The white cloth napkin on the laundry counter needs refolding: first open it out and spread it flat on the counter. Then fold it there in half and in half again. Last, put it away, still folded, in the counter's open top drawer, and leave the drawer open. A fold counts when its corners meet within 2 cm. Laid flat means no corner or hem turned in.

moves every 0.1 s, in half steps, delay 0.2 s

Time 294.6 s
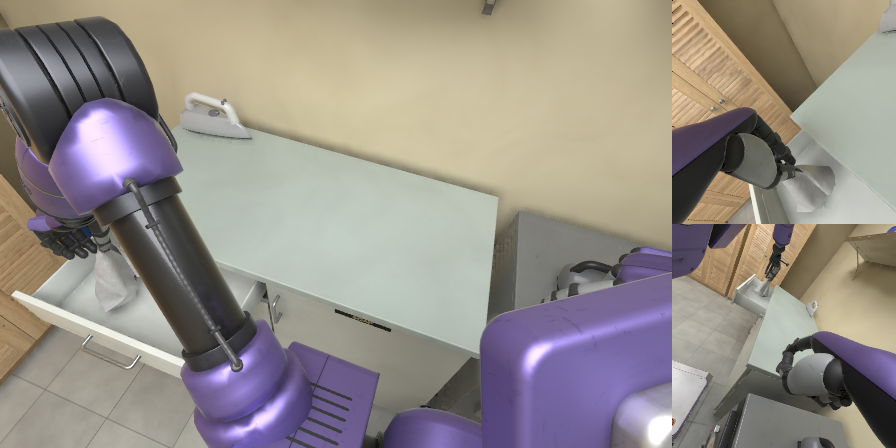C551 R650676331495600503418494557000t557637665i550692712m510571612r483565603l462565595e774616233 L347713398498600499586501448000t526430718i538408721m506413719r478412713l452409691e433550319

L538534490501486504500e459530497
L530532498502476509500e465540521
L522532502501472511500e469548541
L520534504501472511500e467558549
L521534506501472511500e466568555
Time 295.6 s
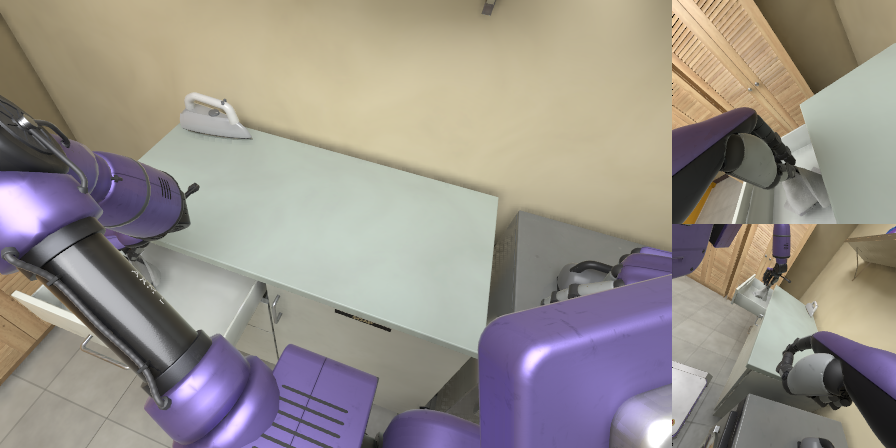C551 R650676330495600503418494557000t557637665i550692712m510571612r483565603l462565595e774616233 L361726400477597502596523487000t526430718i538408721m506413719r478412713l452409691e409567315

L507518498499490502500
hold
hold
hold
hold
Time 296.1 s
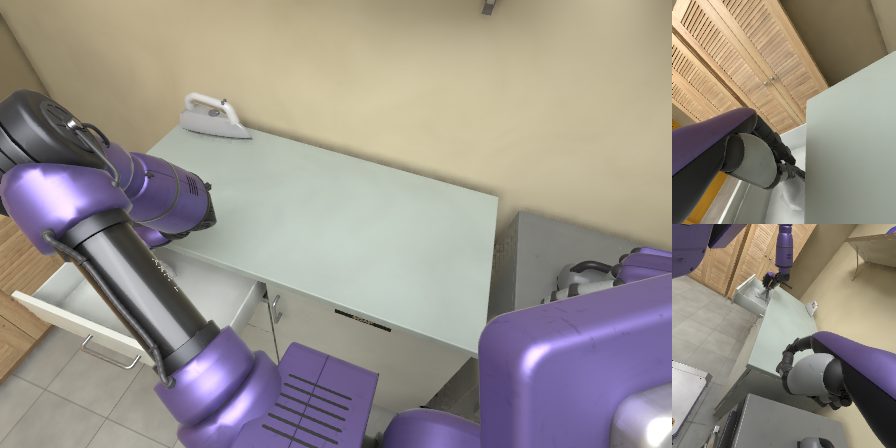C551 R650676330495600503418494557000t557637665i550692712m510571612r483565603l462565595e774616233 L364731401470595500595530501000t526430718i538408721m506413719r478412713l452409691e410575326

hold
hold
L501500498
hold
hold
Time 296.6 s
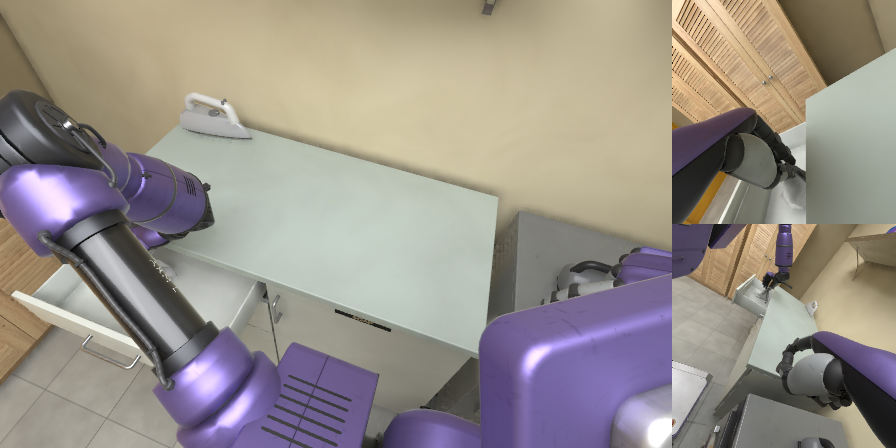C551 R650676330495600503418494557000t557637665i550692712m510571612r483565603l462565595e774616233 L364731401471596500596529501000t526429718i538408721m506413719r478412713l452409691e410575325

hold
hold
L498470491501504496500
L498442487501506490500e506462466
L497418480499508487500e507448448
L497412480498510485500e507448440
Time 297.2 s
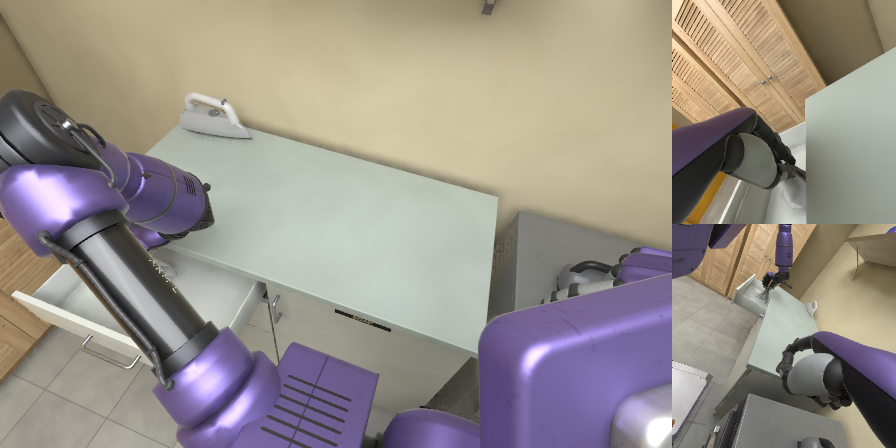C551 R650676331495600503418494557000t557637665i550692712m510571612r483565603l462565595e774616233 L364730401472596500596528500000t526429718i538408721m506413719r478412713l452409691e409573323

L499414481498510485500e508452436
L500412479498510485500e508458436
L512412474496510484500
L527416470495510482500
L545428465493508479500
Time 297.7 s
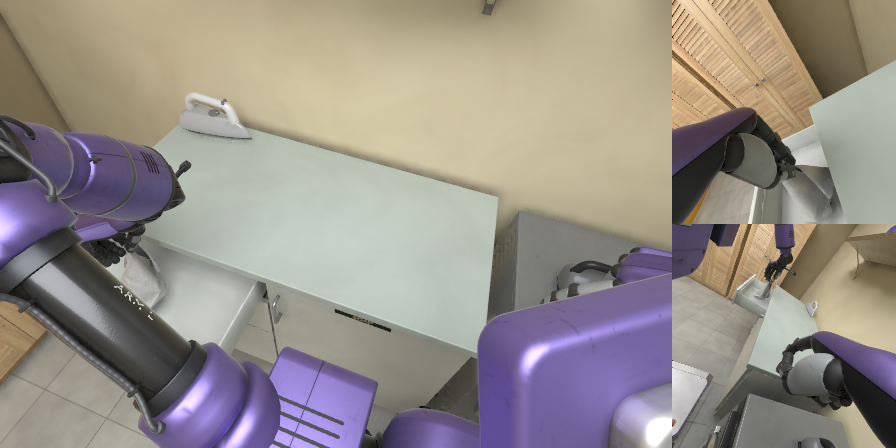C551 R650676330495600502418495557000t557637665i550692712m510571612r483565603l462565595e774616233 L365708396487599502599513490000t526429718i538408721m506413719r478412713l452409691e410556298

L561442461494508477500
L572450460493510475500
L574452459493510475500e493500460
L574450459493510475500e490504464
L574452459491510473500e482512468
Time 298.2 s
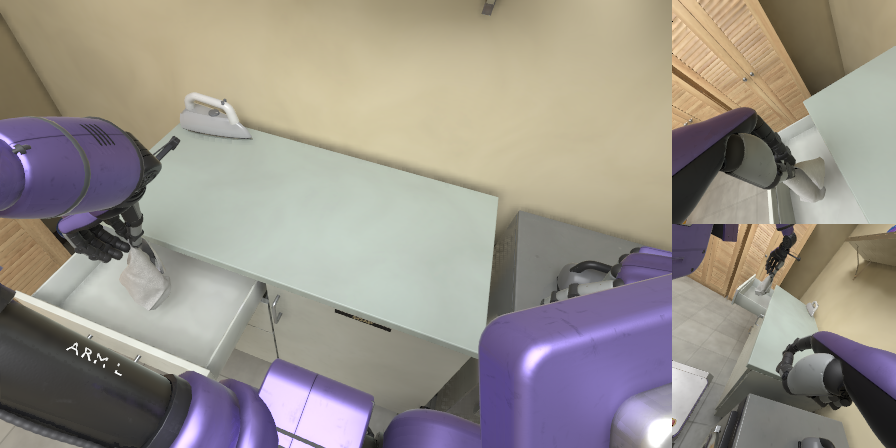C551 R650676330495600503418495557000t557637665i550692712m510571612r483565603l462565595e774616233 L380691386507600499598493480000t526429718i538408721m506413719r478412713l452409691e408549272

L574454459491510473500
L578460460491510473500
L584472462492508477500e464536494
L588484463491506479500e435566502
L590494463491504481500e413592513
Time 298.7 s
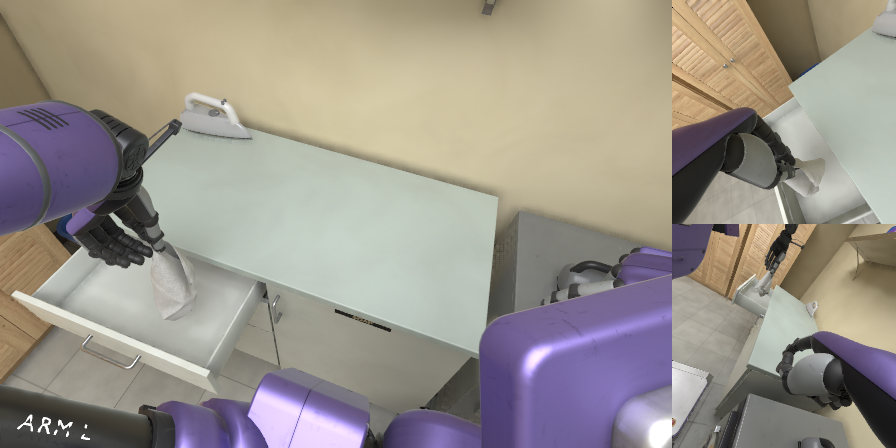C551 R650676330495600503418494557000t557637665i550692712m510571612r483565603l462565595e774616233 L402678375528596493592471473000t526429718i538408721m506413719r478412713l452409691e406550253

L592500464490504483500e408606530
L593502464490504483500e425590543
L595500467490504483500e456550552
L595498465490504483500
L595500465491506481500
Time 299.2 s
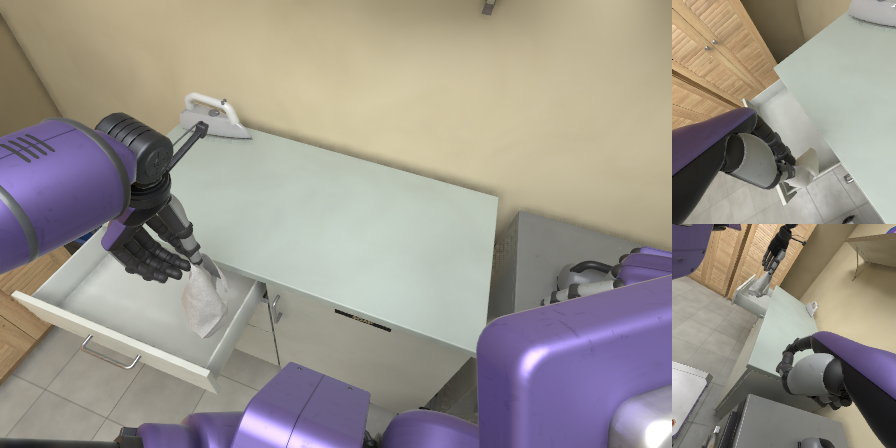C551 R650676330495600503418494557000t557637665i550692712m510571612r483565603l462565595e774616233 L427676365540591488587459472000t526429718i538408721m506413719r478412713l452409691e389570245

L592506464493504481500
L585510466492504483500
L569524470494504486500
L550546479496502486500
L529574485496502486500
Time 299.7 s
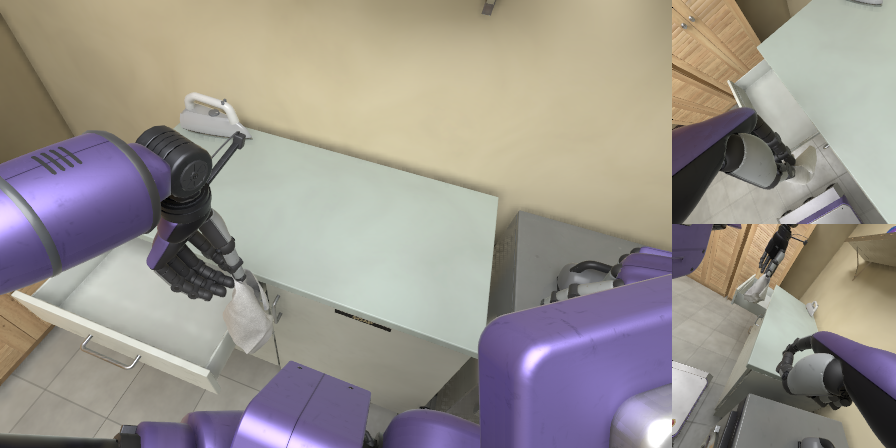C551 R650676330495600503418494557000t557637665i550692712m510571612r483565603l462565595e774616233 L453677355550585483581448472000t526429718i538408721m506413719r478412713l452409691e387573247

L509594490
L498602493497500495500
L498602493499498496500
L498598493501498498500
L496596493499498502500
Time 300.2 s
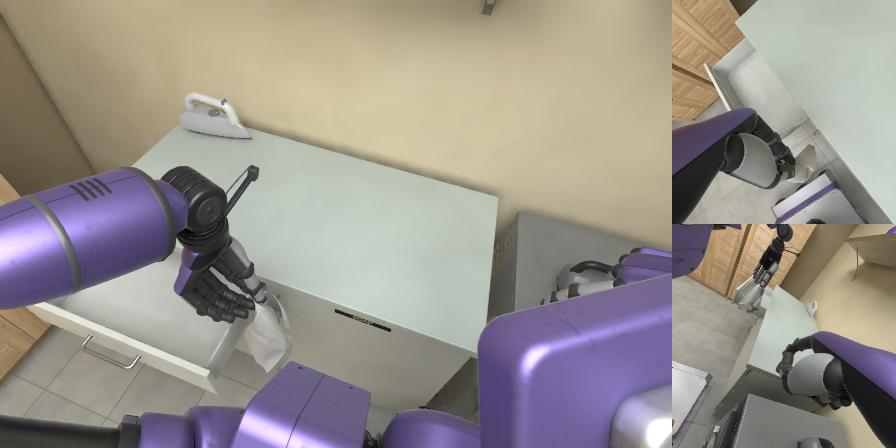C551 R650676330495600503418494557000t557637665i550692712m510571612r483565603l462565595e774616233 L461697352556580479575440473000t526429718i538408721m506412719r478412713l452409691e383578254

L496588493
L498576493501496502500
L498562493
L496552493501498504500
L497536495
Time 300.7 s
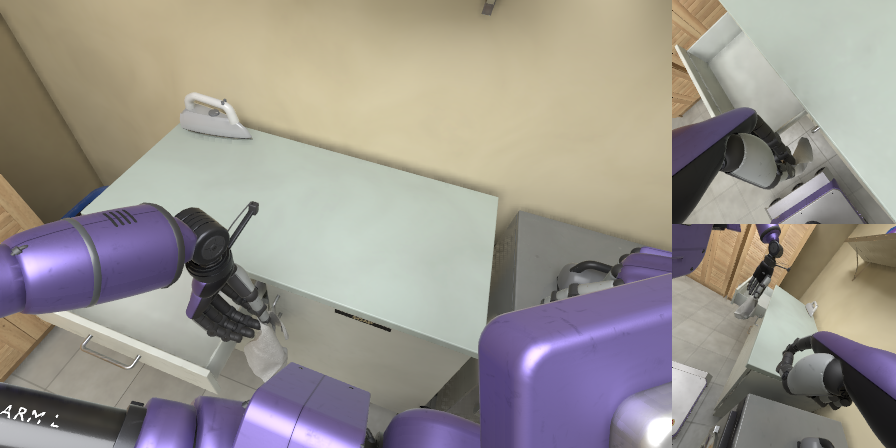C551 R650676330495600503418494557000t557637665i550692712m510571612r483565603l462565595e774616233 L461722351560577478572436474000t526429718i538408721m506412719r478412713l452409691e380584265

L497516497
hold
L497498495
hold
L499500498500500500500
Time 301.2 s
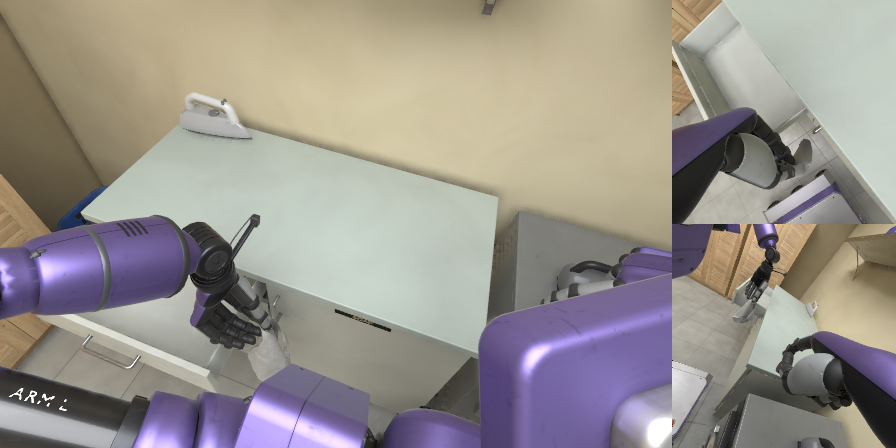C551 R650676330495600503418494557000t557637665i550692712m510571612r483565603l462565595e774616233 L461730351559578479573437474000t526429718i538408721m506412719r478412713l452409691e379586270

hold
hold
hold
hold
hold
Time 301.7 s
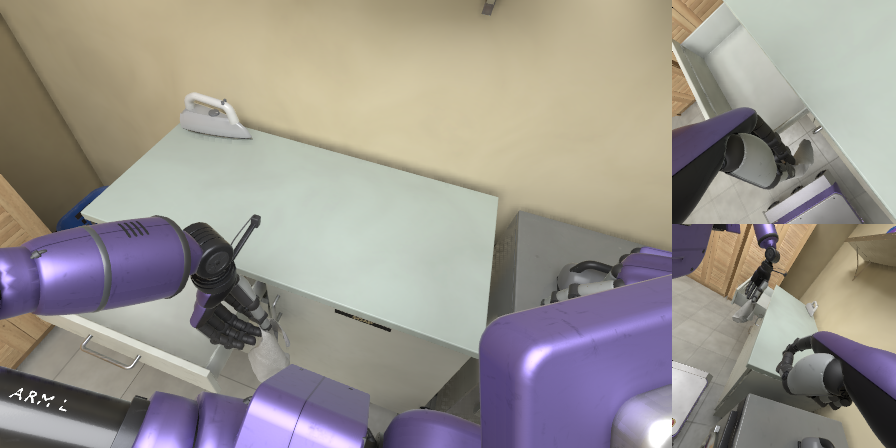C551 R650676330495600503418494557000t557637665i550692712m510571612r483565603l462565595e774616233 L461730351559578479573437474000t526429718i538408721m506412719r478412713l452409691e379586270

hold
hold
hold
hold
hold
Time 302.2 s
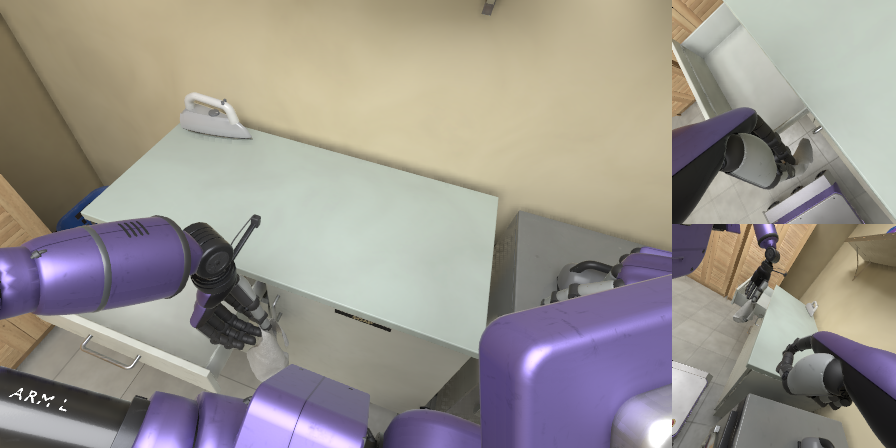C551 R650676330495600503418494557000t557637665i550692712m510571612r483565603l462565595e774616233 L461730351559578479573437474000t526429718i538408721m506412719r478412713l452409691e379586270

hold
hold
hold
hold
hold
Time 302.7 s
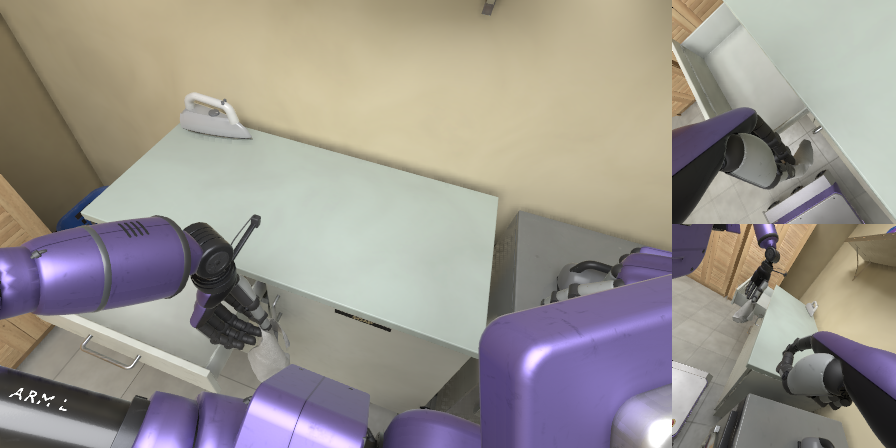C551 R650676330495600503418494557000t557637665i550692712m510571612r483565603l462565595e774616233 L461730351559578479573437474000t526429718i538408721m506412719r478412713l452409691e379586270

hold
hold
hold
hold
hold
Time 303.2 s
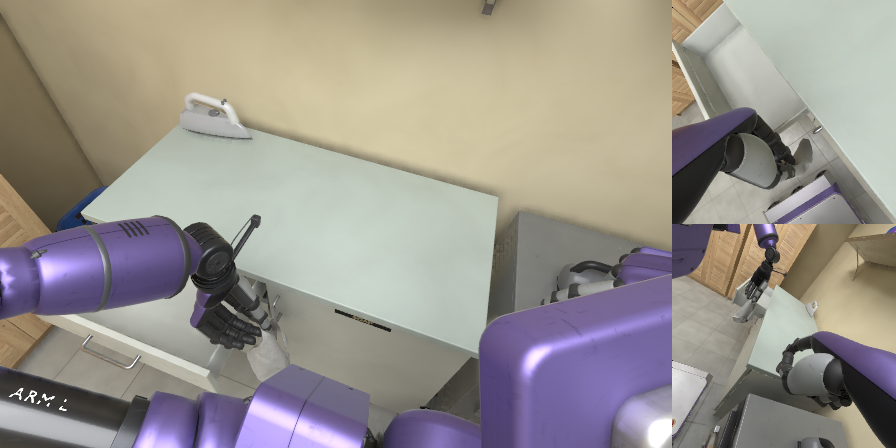C551 R650676330495600503418494557000t557637665i550692712m510571612r483565603l462565595e774616233 L461730351559578479573437474000t526429718i538408721m506412719r478412713l452409691e379586270

hold
hold
hold
hold
hold
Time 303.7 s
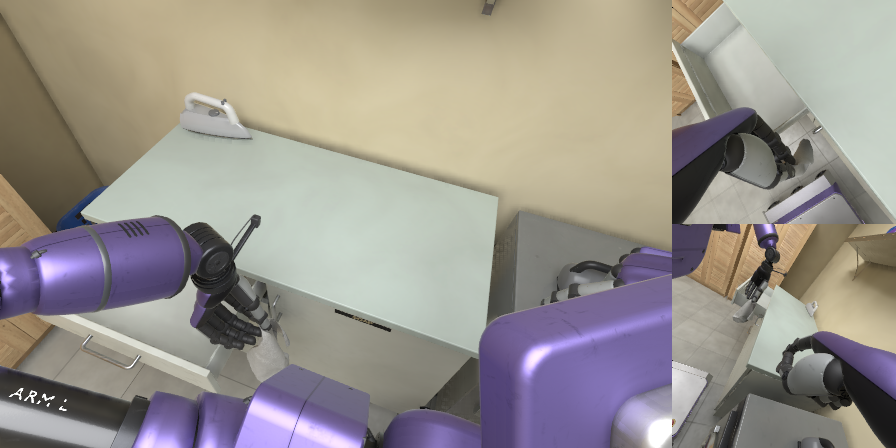C551 R650676330495600503418494557000t557637665i550692712m510571612r483565603l462565595e774616233 L461730351559578479573437474000t526429718i538408721m506412719r478412713l452409691e379586270

hold
hold
hold
hold
hold
hold
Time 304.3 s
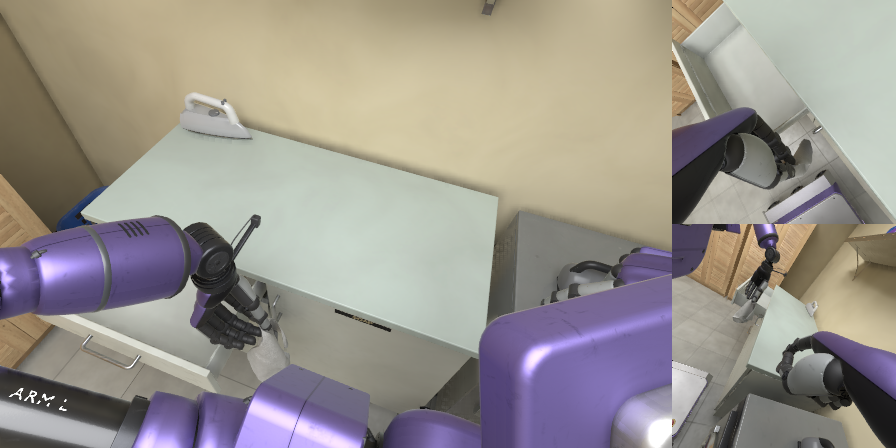C551 R650676330495600503418494557000t557637665i550692712m510571612r483565603l462565595e774616233 L461730351559578479573437474000t526429718i538408721m506412719r478412713l452409691e379586270

hold
hold
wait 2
L482502503500498500500
L464504510
L450506515500496500500
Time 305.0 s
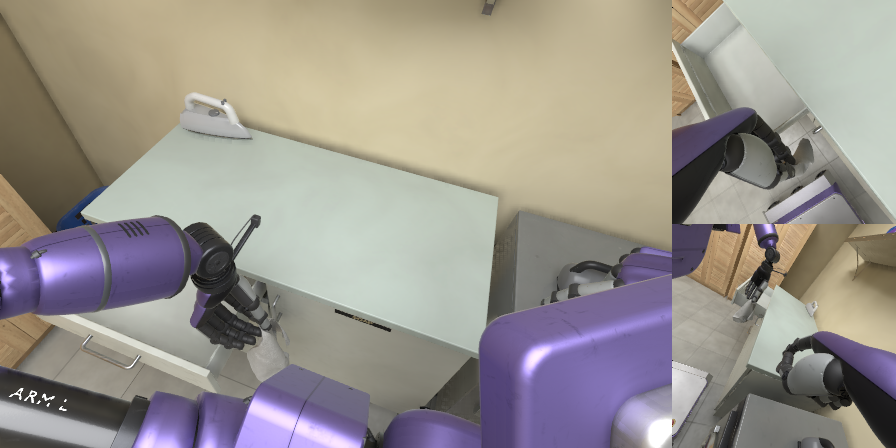C551 R650676330495600503418494557000t557637665i550692712m510571612r483565603l462565595e774616233 L461730351559578479573437474000t526429718i538408721m506412719r478412713l452409691e379586270

L444508519500494500500
L443508519500492500500
L443504519501492502500e490522520
L441502516501490504500
L441500516501488504500
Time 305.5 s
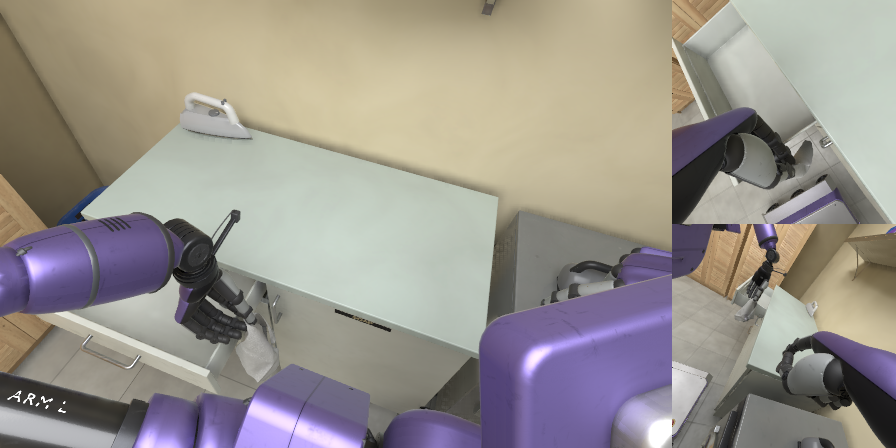C551 R650676330495600503418494557000t557637665i550692712m510571612r483565603l462565595e774616233 L449732356561577481574436478000t526429718i538408721m506412719r478412713l452409691e379585268

L441500516501488504500
L441500516501488504500
L442498515501488504500
L444498515501488504500
L448498514501488504500
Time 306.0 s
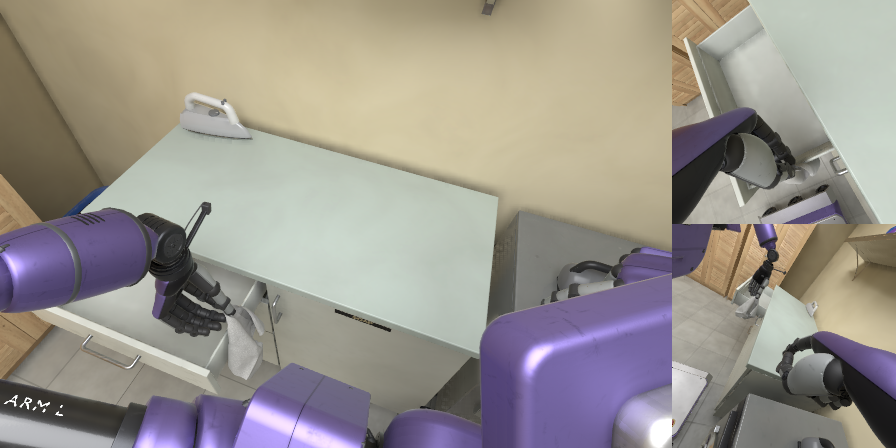C551 R650676330495600503418494557000t557637665i550692712m510571612r483565603l462565595e774616233 L433733362562578488576437486000t526429718i538408721m506412719r478412713l452409691e379585266

L455498510501490502500
L474498505501494502500
L490498499
hold
hold
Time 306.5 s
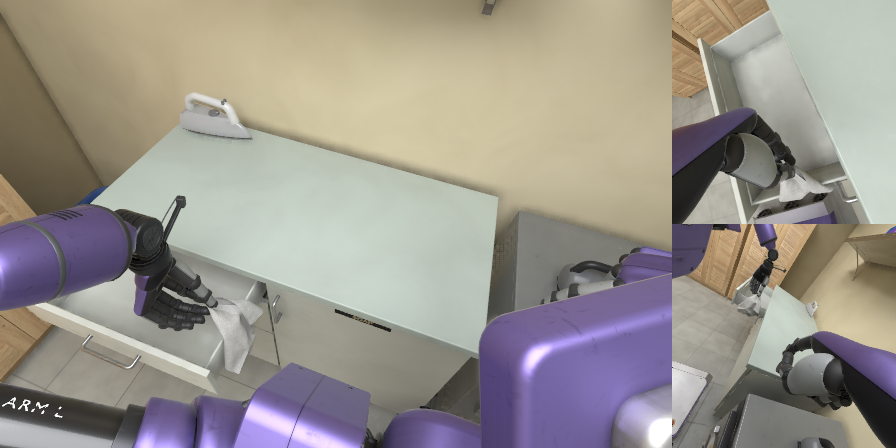C551 R650676330495600503418494557000t557637665i550692712m510571612r483565603l462565595e774616233 L422733366562578494578437492000t526429718i538408721m506412719r478412713l452409691e379585265

hold
hold
hold
hold
hold
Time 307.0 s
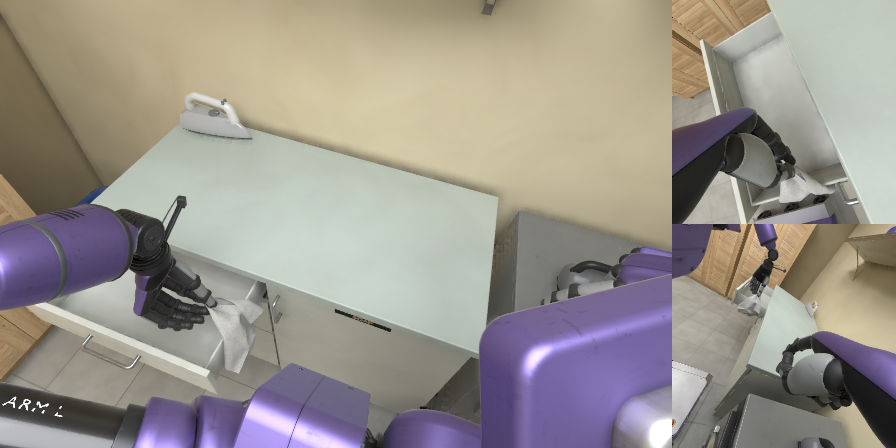C551 R650676330495600503418494557000t557637665i550692712m510571612r483565603l462565595e774616233 L421733366561579494578438493000t526429718i538408721m506412719r478412713l452409691e379584265

hold
hold
hold
hold
hold
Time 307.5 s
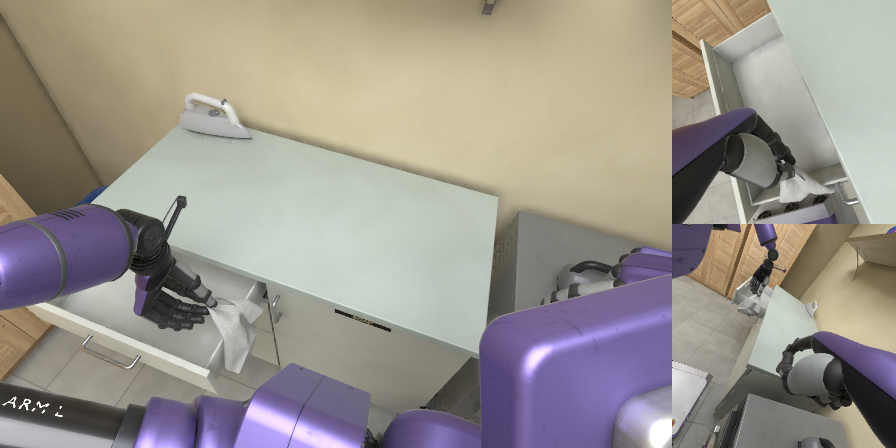C551 R650676330495600503418494557000t557637665i550692712m510571612r483565603l462565595e774616233 L421733366561579494578438493000t526429718i538408721m506412719r478412713l452409691e379584265

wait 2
L496474499500496506500
L494446500500492515500
L494422500500488521500
L494414500500486523500
L491414504499486525500
L483416508497486524500
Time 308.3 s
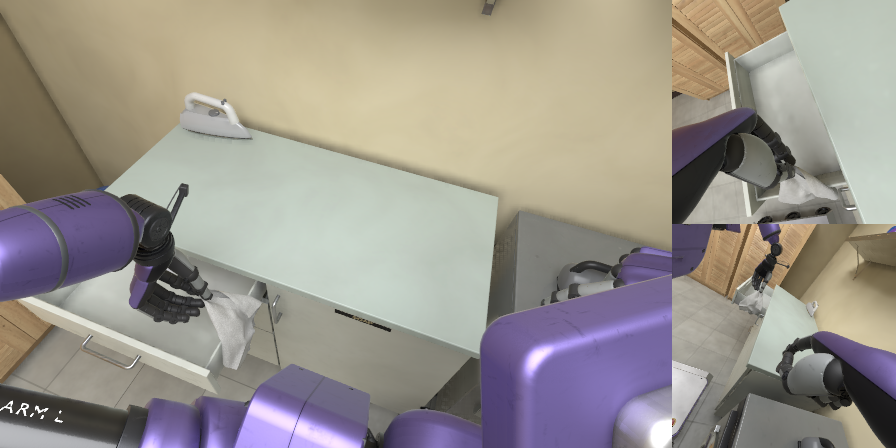C551 R650676330495600503418495557000t557637665i550692712m510571612r483565603l462565595e774616233 L420721367552586499586448499000t526429718i538408721m506412719r478412713l452409691e383577263

L474424511495486524500
L465432515495486524500
L460438518495484526500e518488568
L460442518495484526500e501512571
L469456514495484524500e502510580
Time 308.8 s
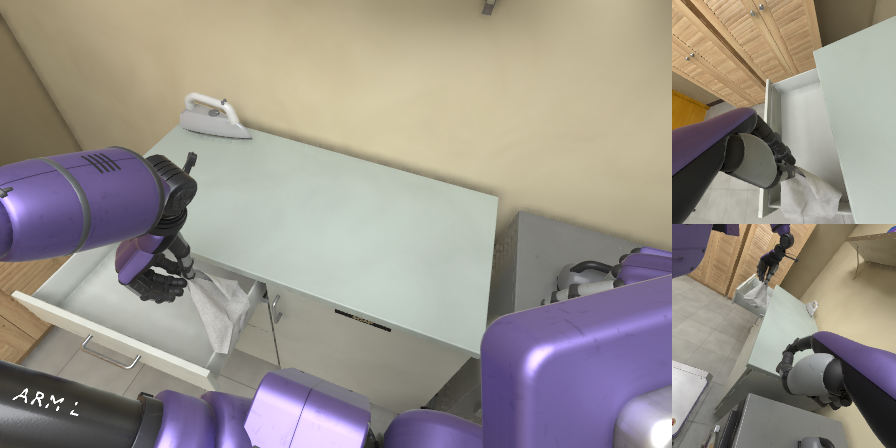C551 R650676330495600503418495557000t557637665i550692712m510571612r483565603l462565595e774616233 L411701370527596503595473514000t526429718i538408721m506412719r478412713l452409691e394562265

L481474509495486524500e516496590
L502502501494488519500e522496598
L523526494496490513500
L526536491497492510500
L522532490498494506500
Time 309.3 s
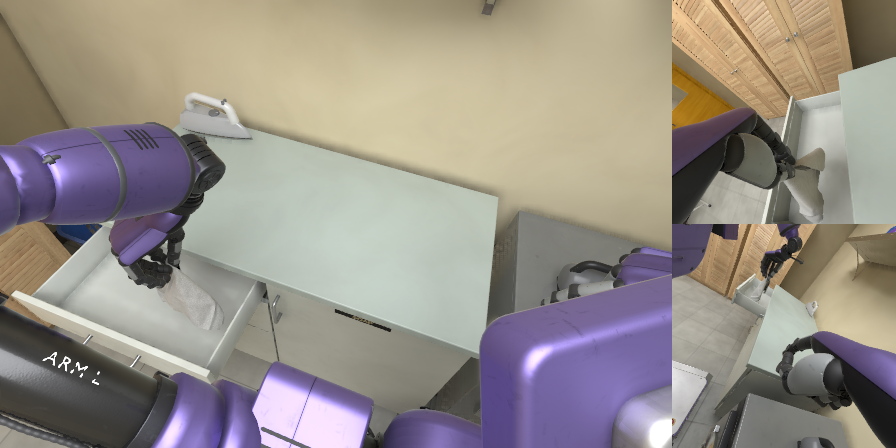C551 R650676330495600503418494557000t557637665i550692712m510571612r483565603l462565595e774616233 L406694373504600501596496528000t526429718i538408721m506412719r478412713l452409691e399560278

L512518493
hold
hold
hold
hold
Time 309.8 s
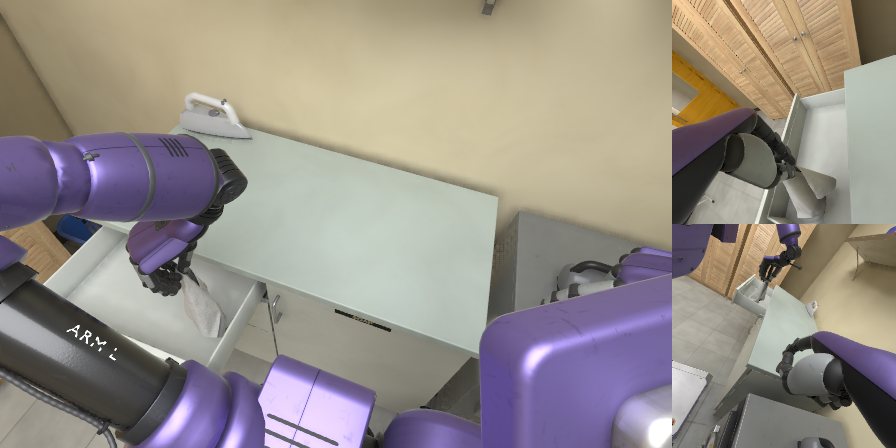C551 R650676330495600503418494557000t557637665i550692712m510571612r483565603l462565595e774616233 L410699372499600500595501532000t526429718i538408721m506412719r478412713l452409691e401560288

hold
L499498498
hold
hold
hold
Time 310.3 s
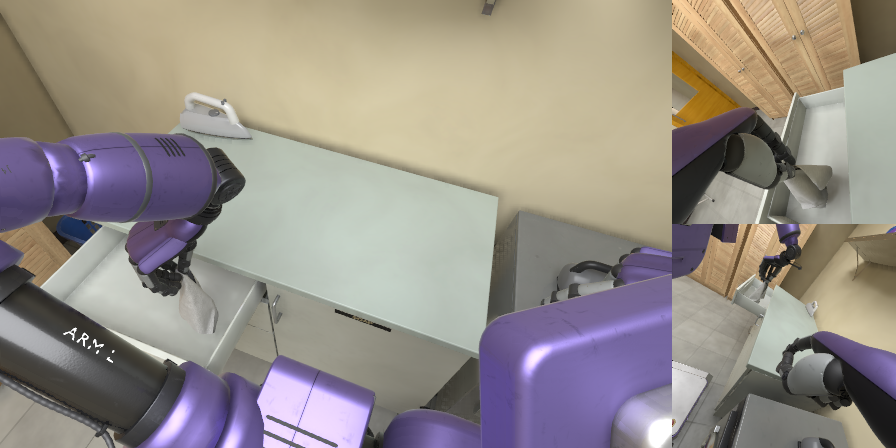C551 R650676330495600503418494557000t557637665i550692712m510571612r483565603l462565595e774616233 L410700372500600500595500532000t526429718i538408721m506412719r478412713l452409691e400560287

hold
hold
L492514500
L485530502
L472540502501504496500
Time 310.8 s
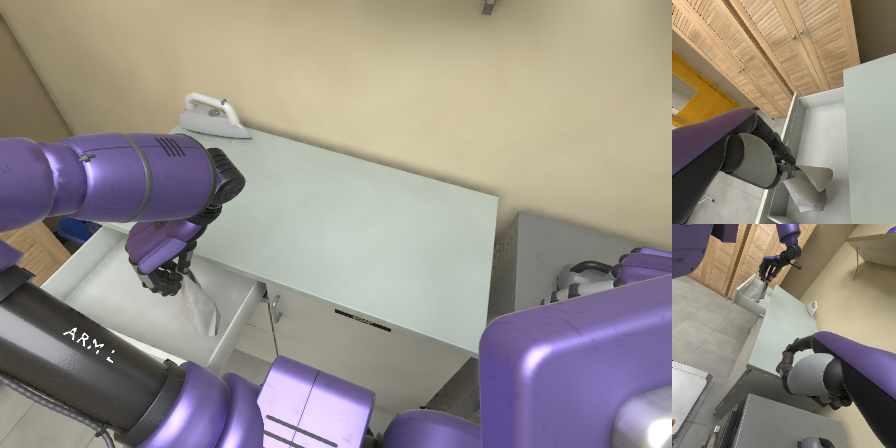C551 R650676330495600503418494557000t557637665i550692712m510571612r483565603l462565595e774616233 L409700372500600500595500532000t526429718i538408721m506412719r478412713l452409691e400560287

L462538504505506491500
L451534503506508485500
L447532504506510485500
L445532503506510485500
L449532502506508487500
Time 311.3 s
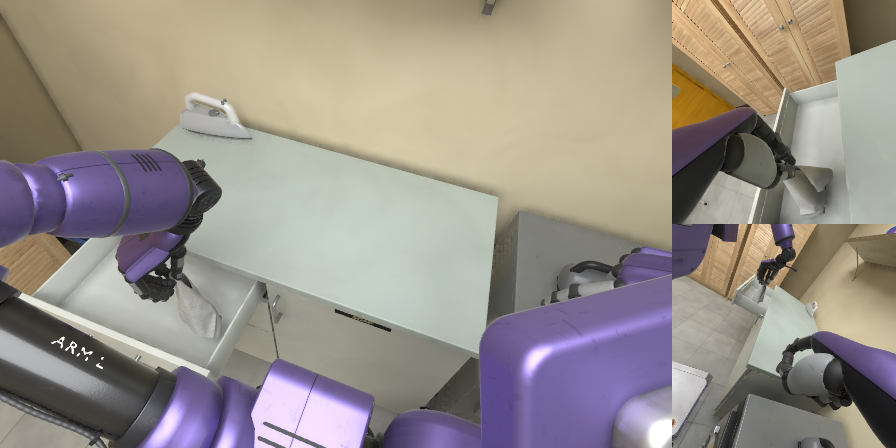C551 R650676330495600503418494557000t557637665i550692712m510571612r483565603l462565595e774616233 L401711374510600502596490526000t526429718i538408721m506412719r478412713l452409691e395566285

L461536497503500497500
L476542491500492506500
L491548487500486515500
L496548484498484516500
L498540485498486516500
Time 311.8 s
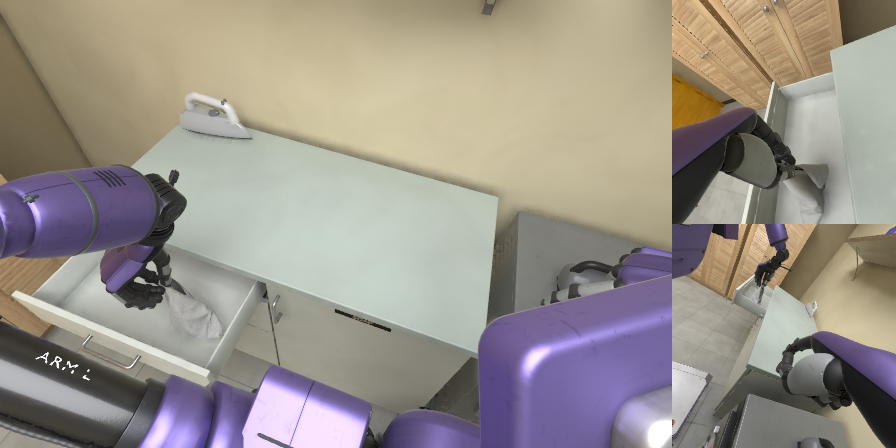C551 R650676330495600503418494557000t557637665i550692712m510571612r483565603l462565595e774616233 L392722374518598504595482525000t526429718i538408721m506412719r478412713l452409691e389572279

L499532489497488512500
L500518494
hold
hold
hold
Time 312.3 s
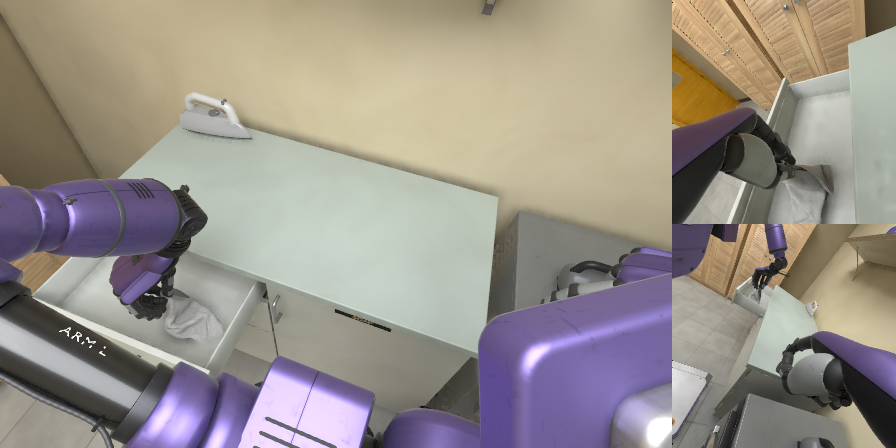C551 R650676330495600503418494557000t557637665i550692712m510571612r483565603l462565595e774616233 L391731372507600503593492535000t526429718i538408721m506412719r478412713l452409691e389577291

hold
hold
hold
hold
L504472499501504498500
L511444499502510494500e510480488
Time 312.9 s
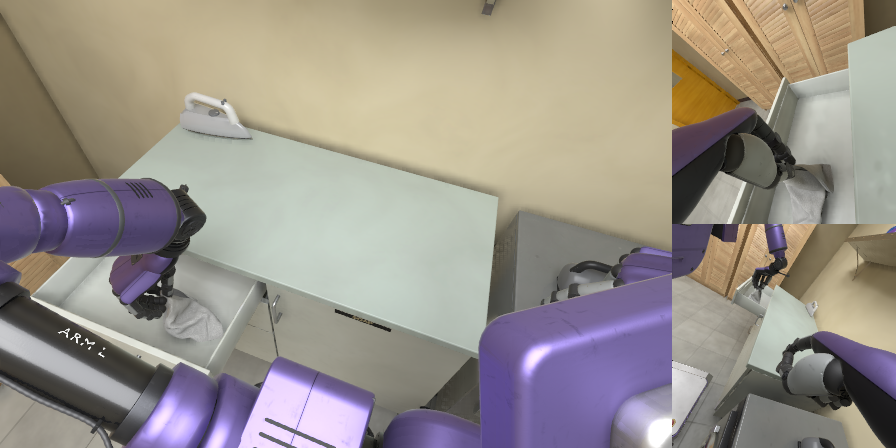C551 R650676330495600503418494557000t557637665i550692712m510571612r483565603l462565595e774616233 L391731372508600503593491535000t526429718i538408721m506412719r478412713l452409691e388577291

L517418499502514492500e515466471
L519406499503516490500
L520402504503518490500
L522404502501518488500
L534412497502520486500
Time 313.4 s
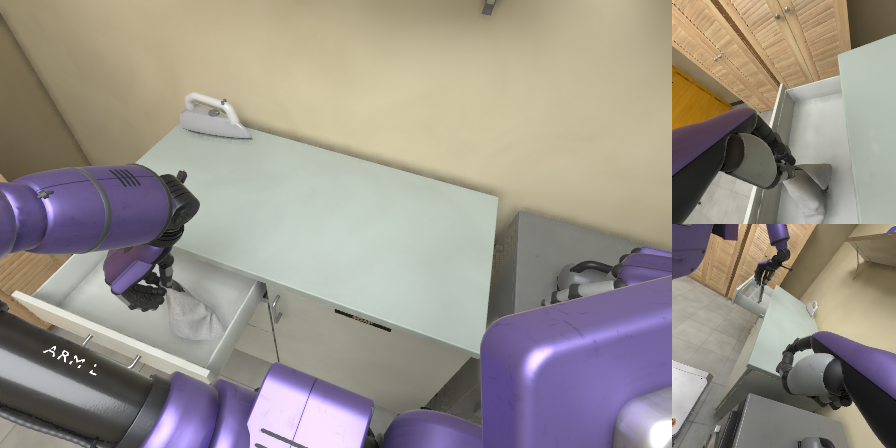C551 R650676330495600503418494557000t557637665i550692712m510571612r483565603l462565595e774616233 L395715372513599504596486526000t526429718i538408721m506412719r478412713l452409691e392568279

L546422492501522484500
L560438486499524481500
L571450483500526479500
L580458481498526479500
L583458480498528477500
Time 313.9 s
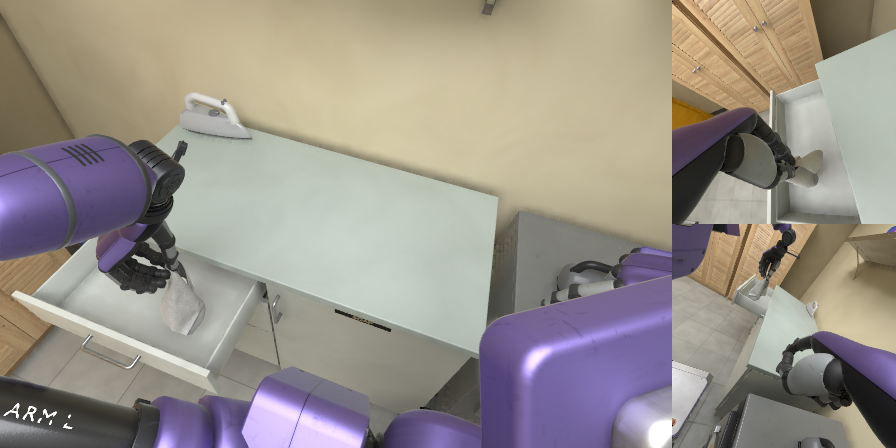C551 R650676330495600503418494557000t557637665i550692712m510571612r483565603l462565595e774616233 L407693371526596501596474506000t526429718i538408721m506412719r478412713l452409691e393564260

L583458480497528474500
L581460478497528474500
L583466480496528476500
L587476479496528478500
L591494478497526482500
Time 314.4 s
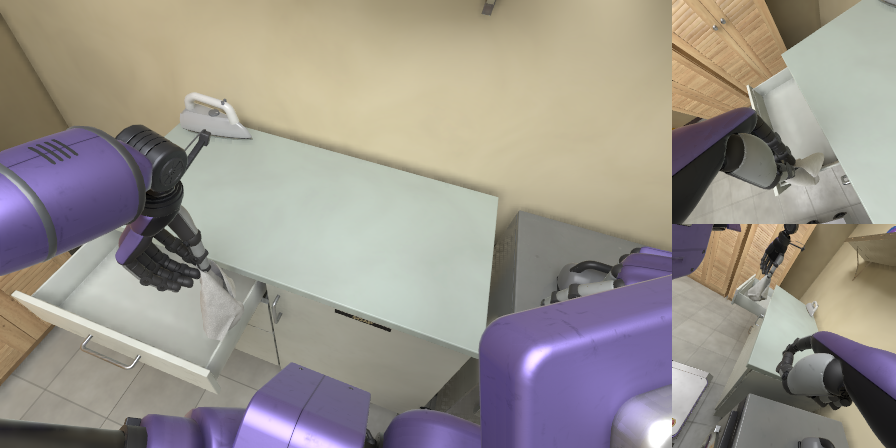C551 R650676330495600503418494557000t557637665i550692712m510571612r483565603l462565595e774616233 L430682365543590490588456484000t526429718i538408721m506412719r478412713l452409691e389569249

L594510477496524486500
L596518476495524488500
L596522476495524488500
L599524474497524489500
L599526474497524489500
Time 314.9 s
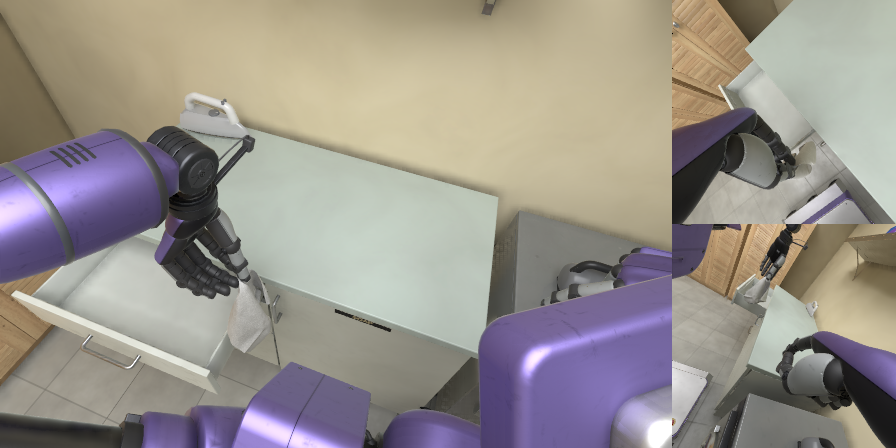C551 R650676330495600503418494557000t557637665i550692712m510571612r483565603l462565595e774616233 L455681358548584476577446466000t526429718i538408721m506412719r478412713l452409691e385575255

L599526474497522489500
L596524476496522486500
L590522476496520486500
L581520478496520486500
L575520478498516487500e498548601
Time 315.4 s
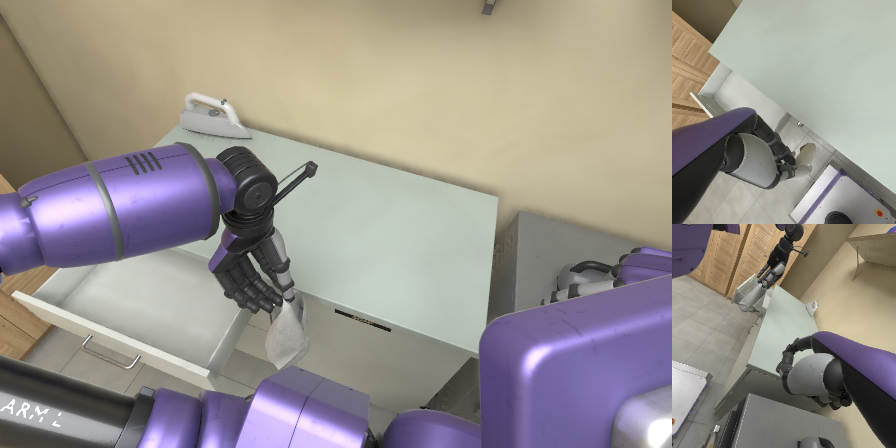C551 R650676330495600503418494557000t557637665i550692712m510571612r483565603l462565595e774616233 L481688350544581463566442452000t526429718i538408721m506412719r478412713l452409691e383580274

L566518481499512487500e493564596
L557516483499510489500e499554589
L557516483499510489500
L559518484499510489500
L561518482498508491500
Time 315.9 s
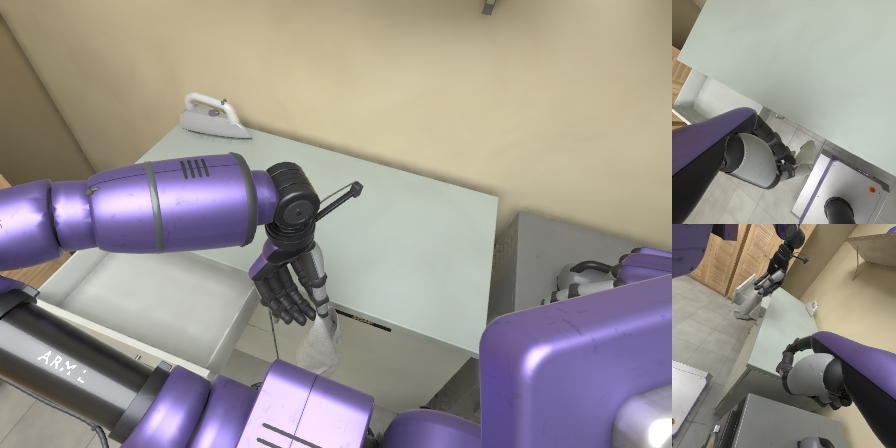C551 R650676330495600503418494557000t557637665i550692712m510571612r483565603l462565595e774616233 L500693345540579454556439444000t526429718i538408721m506412719r478412713l452409691e384587295

L559520482500508494500
L564522479502508494500
L573524477502508492500
L579526477502508492500
L586530475502510492500
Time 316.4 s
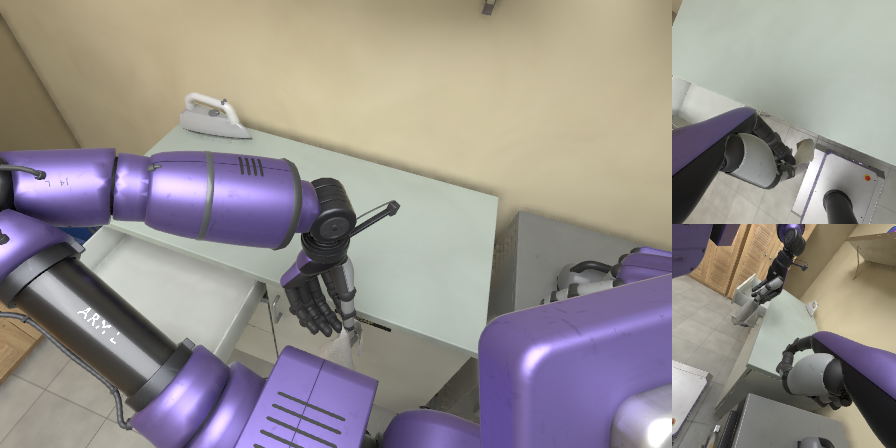C551 R650676330496600503418495557000t557637665i550692712m510571612r483565603l462565595e774616233 L516699340536579449549438439000t526429718i538408721m506412719r478412713l452409691e399575311

L593532473502512492500
L594532471502512494500
L589530473500510494500e605502590
L582528476500508492500e573540594
L571526479500508492500e549562591
